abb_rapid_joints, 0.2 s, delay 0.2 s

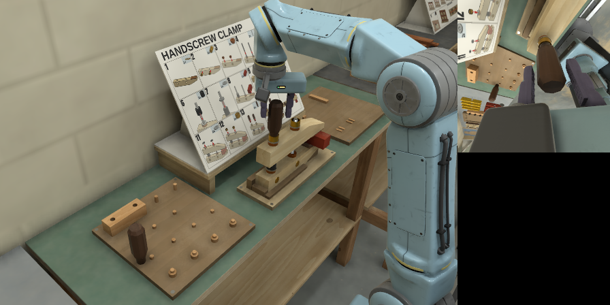R joints 17 9 3 87 -32 102 4, 474 -102 220, 0 0 -100, -75 -66 0, 43. Torso joints 299. Base. Camera 16 562 665, 53 -63 -57, -76 -65 0
MoveAbsJ [16.7,8.8,3.2,86.9,-31.8,101.7,3.7], vmax, fine, tool0;
g_MoveTo 42.9;
Set_torso [299.4];
Set_base [0.0,0.0,0.0];

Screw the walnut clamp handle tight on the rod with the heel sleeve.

MoveAbsJ [19.4,6.6,6.7,89.6,-32.1,101.4,-41.2], vmax, fine, tool0;
